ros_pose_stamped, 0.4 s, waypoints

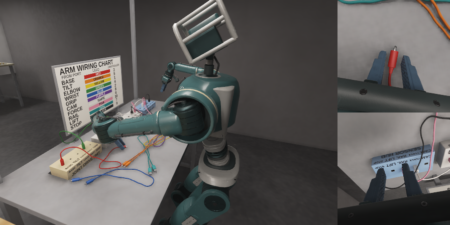R 446 -581 193, 35 0 -94, 0 100 0, 30. L 462 0 15, -46 -24 -85, -46 89 0, 28. Base. Camera -63 753 598, 30 -87 -39, -94 -33 3
right_pose: {position: {x: 0.4457, y: -0.5809, z: 0.1933}, orientation: {x: 0.001, y: 0.984, z: 0.001, w: 0.175}}
right_gripper: {position: 0.0299}
left_pose: {position: {x: 0.4625, y: 0.0001, z: 0.0155}, orientation: {x: 0.230, y: -0.934, z: 0.065, w: 0.264}}
left_gripper: {position: 0.0278}
base: {forward: 0.0000, left: 0.0000, turn_left: 0.000}

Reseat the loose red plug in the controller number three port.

right_pose: {position: {x: 0.4460, y: -0.5809, z: 0.1932}, orientation: {x: 0.000, y: 0.985, z: 0.000, w: 0.175}}
left_pose: {position: {x: 0.4624, y: 0.0000, z: 0.0145}, orientation: {x: 0.230, y: -0.934, z: 0.066, w: 0.264}}
left_gripper: {position: 0.0000}
base: {forward: 0.0001, left: -0.0001, turn_left: 0.000}
